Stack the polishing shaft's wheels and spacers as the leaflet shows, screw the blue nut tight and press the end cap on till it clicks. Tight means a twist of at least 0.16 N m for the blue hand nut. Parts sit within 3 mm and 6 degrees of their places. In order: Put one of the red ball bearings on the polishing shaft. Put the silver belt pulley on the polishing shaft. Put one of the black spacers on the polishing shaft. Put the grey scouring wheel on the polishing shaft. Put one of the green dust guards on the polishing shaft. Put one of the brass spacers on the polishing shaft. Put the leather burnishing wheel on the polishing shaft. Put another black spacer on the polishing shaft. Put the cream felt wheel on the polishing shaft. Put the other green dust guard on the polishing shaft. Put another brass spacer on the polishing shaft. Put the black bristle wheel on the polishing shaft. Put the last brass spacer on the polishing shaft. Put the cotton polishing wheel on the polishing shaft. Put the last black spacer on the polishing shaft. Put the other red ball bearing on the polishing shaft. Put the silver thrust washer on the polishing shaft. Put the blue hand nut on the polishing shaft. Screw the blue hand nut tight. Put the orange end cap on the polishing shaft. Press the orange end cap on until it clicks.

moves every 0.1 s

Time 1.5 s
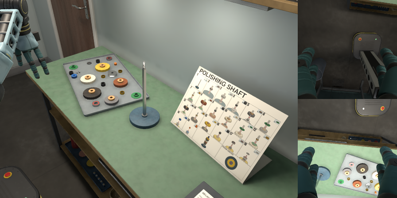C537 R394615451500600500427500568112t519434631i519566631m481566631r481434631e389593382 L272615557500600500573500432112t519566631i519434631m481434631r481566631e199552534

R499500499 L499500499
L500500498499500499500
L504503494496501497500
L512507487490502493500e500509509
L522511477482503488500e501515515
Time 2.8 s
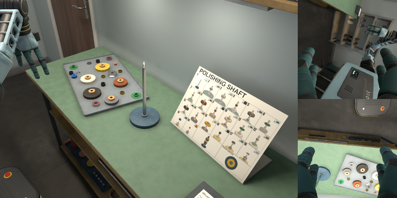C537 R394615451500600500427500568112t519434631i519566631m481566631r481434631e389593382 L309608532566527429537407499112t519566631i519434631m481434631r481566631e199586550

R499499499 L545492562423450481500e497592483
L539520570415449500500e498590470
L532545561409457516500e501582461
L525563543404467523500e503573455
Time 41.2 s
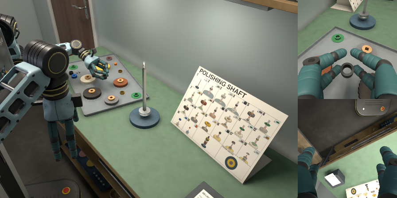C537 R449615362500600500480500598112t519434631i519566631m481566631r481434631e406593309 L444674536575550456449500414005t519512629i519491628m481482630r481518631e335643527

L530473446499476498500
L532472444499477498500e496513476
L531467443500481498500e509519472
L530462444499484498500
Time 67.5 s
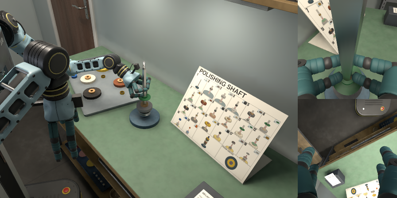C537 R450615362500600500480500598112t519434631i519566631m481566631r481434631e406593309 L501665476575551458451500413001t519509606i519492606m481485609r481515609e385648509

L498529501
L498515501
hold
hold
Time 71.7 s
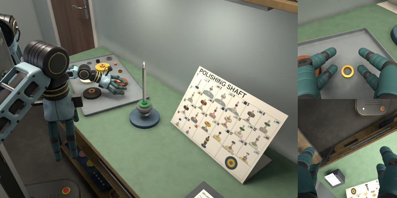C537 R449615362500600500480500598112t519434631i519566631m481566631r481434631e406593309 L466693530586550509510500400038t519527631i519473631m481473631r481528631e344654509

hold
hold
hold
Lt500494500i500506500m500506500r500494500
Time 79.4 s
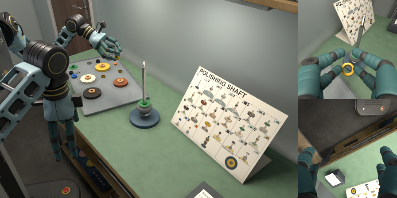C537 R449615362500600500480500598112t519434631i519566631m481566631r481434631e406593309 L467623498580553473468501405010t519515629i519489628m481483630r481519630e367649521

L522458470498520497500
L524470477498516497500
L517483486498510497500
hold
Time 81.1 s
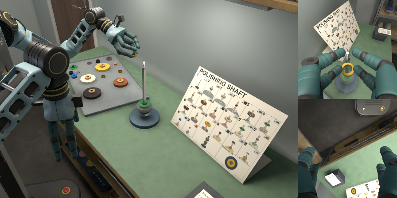C537 R450615362500600500480500598112t519434631i519566631m481566631r481434631e406593309 L489614483575550457451499413010t519515629i519489628m481483630r481519630e393639518

L530501483
L520503488
L510506494
L504509498
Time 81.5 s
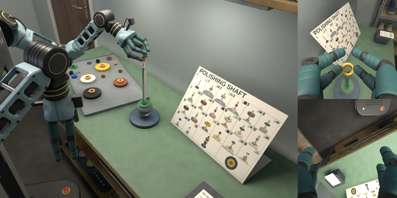C537 R449615362500600500480500598112t519434631i519566631m481566631r481434631e406593309 L498615478575550457451500413010t519515629i519489628m481483630r481519630e399636514

L500513500
L499518501
L498524501
L499530501
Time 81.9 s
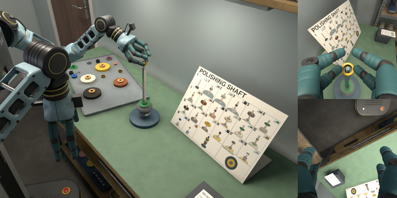C537 R449615362500600500480500598112t519434631i519566631m481566631r481434631e406593309 L498620477576550458451500413010t519515629i519489628m481483630r481519630e396639513

L499536501
L499542501
L498551501
L498558501
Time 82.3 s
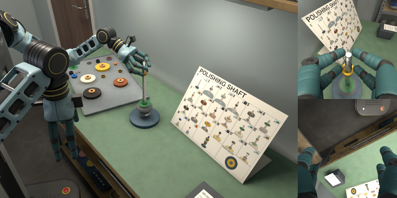C537 R449615362500600500480500598112t519434631i519566631m481566631r481434631e406593309 L498634478576550458451500413010t519515629i519489628m481483630r481519630e390644512

L498563501
L498564501
L498562501
L498556501
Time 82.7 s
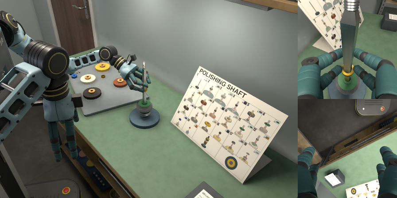C537 R449615362500600500480500598112t519434631i519566631m481566631r481434631e406593309 L498656478576550457451500413010t519515629i519489628m481483630r481519630e383649510

L499544501
L499532500
L498518500
L498508500
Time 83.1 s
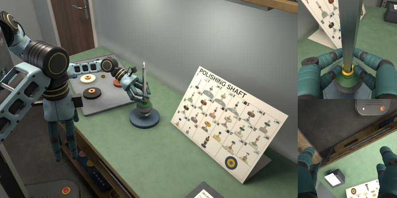C537 R449615362500600500480500598112t519434631i519566631m481566631r481434631e406593309 L498669478576550458451500413010t519515629i519489628m481483630r481519630e381650508

hold
L499499501
hold
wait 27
L499500500t500503501i500495501m500502500r500497499
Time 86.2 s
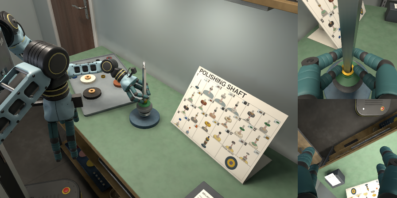C537 R449615362500600500480500598112t519434631i519566631m481566631r481434631e406593309 L498669478576550458451500413010t519515629i519489628m481483630r481519630e380650508

L499501500t500511501i500486502m500493501r500506500
Lt500516502i500480503m500486502r500512501
Lt500514501i500483502m500485501r500513501
L497499502m500490500
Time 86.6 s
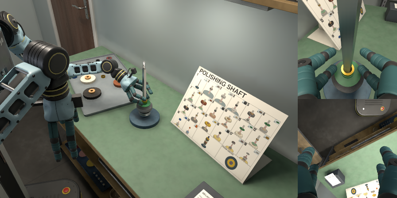C537 R449615362500600500480500598112t519434631i519566631m481566631r481434631e406593309 L498670477576550458451500413044t519531631i519471631m481470631r481530631e380650508

L491496505m500495500
L482493511r500502500
L471491522500496500500
L463490534500491500500
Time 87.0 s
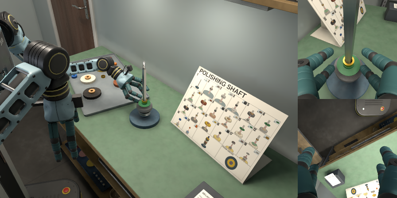C537 R450615362500600500480500598112t519434631i519566631m481566631r481434631e406593309 L492668482577550459453500412048t519533631i519468631m481467631r481533631e376651510

L461491545500485501500
L464492554501481501500
L470494561501479501500
L475496565501478501500
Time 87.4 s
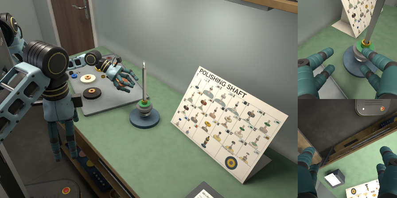C537 R449615362500600500480500598112t519434631i519566631m481566631r481434631e406593309 L480665500583551477473500404049t519533631i519468631m481467631r481533631e361653514

L479498567500477501500
L481499568500476501500
L481501568500476500500
L480503568500476500500e486501495
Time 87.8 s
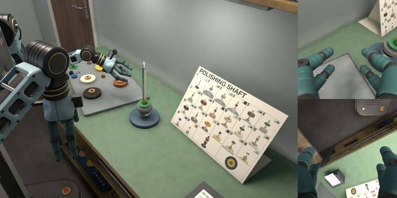C537 R449615362500600500480500598112t519434631i519566631m481566631r481434631e406593309 L474665523586551499499500400049t519533631i519468631m481467631r481533631e354654513

L478509566501476500500e486502493
L476515564501477500500
L475526559501479499500
L476534552501481499500
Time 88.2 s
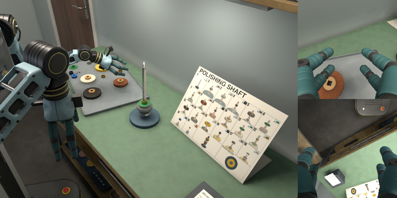C537 R449615362500600500480500598112t519434631i519566631m481566631r481434631e406593309 L466670545584551520524500403049t519533631i519468631m481467631r481533631e349654511

L480537540501485499500
L485534528501489499500
L491522516
hold
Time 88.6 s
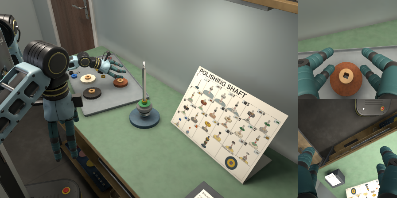C537 R449615362500600500480500598112t519434631i519566631m481566631r481434631e406593309 L462681554581550530535500406049t519533631i519468631m481467631r481533631e347655507

hold
hold
L499500501
L499502501
L499512501
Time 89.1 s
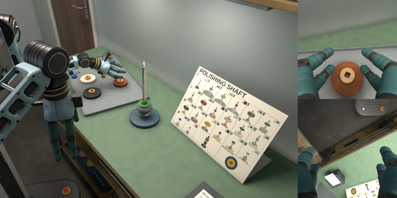C537 R449615362500600500480500598112t519434631i519566631m481566631r481434631e406593309 L462681554581550531535500406049t519533631i519468631m481467631r481533631e347655507

L499523500
L498528500
L498526500
L499517500
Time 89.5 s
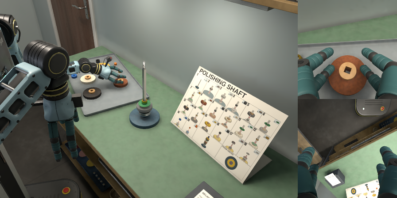C537 R449615362500600500480500598112t519434631i519566631m481566631r481434631e406593309 L462690555581550531535500406049t519533631i519468631m481467631r481533631e347656506

L499508500
hold
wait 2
L499502500t500488500i500511500m500512500r500488500
L499503500
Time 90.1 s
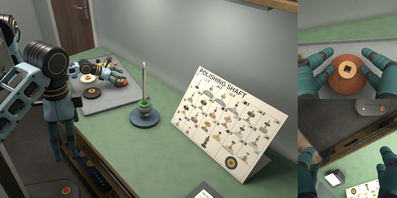C537 R449615362500600500480500598112t519434631i519566631m481566631r481434631e406593309 L462691554581549531535500406045t519530631i519470631m481468631r481532631e348656506

Lt500497499i500504499m500505499r500495499
L499502501t500488496i500520494m500522493r500478493
Lt500477491i500535484m500536483r500464483
Lt500470486i500542474m500545473r500455473
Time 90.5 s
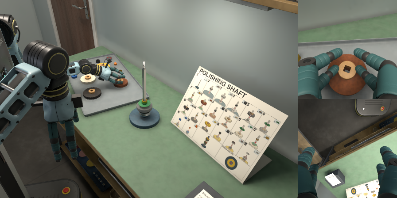C537 R449615362500600500480500598112t519434631i519566631m481566631r481434631e406593309 L462691554581549531535500406006t519513627i519491626m481477630r481523630e348656506

L498499501t500482491i500527483m500542476r500458476
L498495501t500512506i500481508m500502501r500498501
L498488501m500503501r500498501
L500480500r500497501
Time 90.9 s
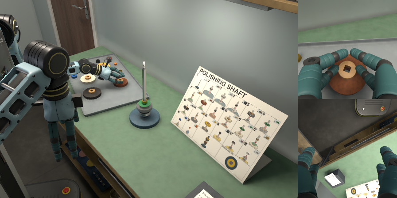C537 R450615362500600500480500598112t519434631i519566631m481566631r481434631e406593309 L462690555581550531535500406010t519515630i519489628m481476632r481524631e347656506

L501469495t500505501m500505500r500495500e499499501
L504459489500501500500m500506499r500494499
L506450481500503500500m500507499r500493499
L509446475499505501500m500507498r500492498
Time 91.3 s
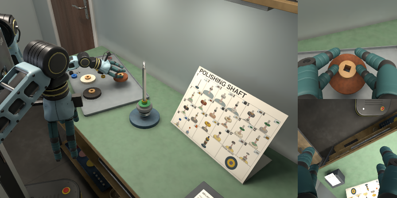C537 R449615362500600500480500598112t519434631i519566631m481566631r481434631e406593309 L463678552581550530534500406024t519520631i519480631m481476632r481524632e347655506

L510444470499508501500m500508498
L510444466499510501500r500491498
L508445463500513500500m500509497e511496517
L508447461500515500500m500510497r500490497e513495520
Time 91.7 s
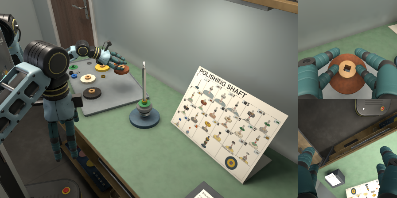C537 R449615362500600500480500598112t519434631i519566631m481566631r481434631e406593309 L466659540583551521525500403025t519520631i519479631m481476632r481524632e351655508

L506449458500517500500e515493522
L506450457500518500500m500510497r500489497
L504451456500520500500m500511496r500488496
L503451455499521499500
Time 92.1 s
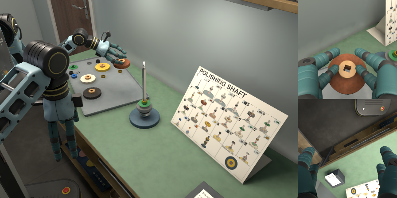C537 R449615362500600500480500598112t519434631i519566631m481566631r481434631e406593309 L469642526586551505506501400025t519520631i519479631m481477632r481524632e356653515

L502452454499522499500m500512496r500487496
L502452454499522499500m500513496
L502452454500523499500r500487496
L504453454500523499500m500514496r500486495
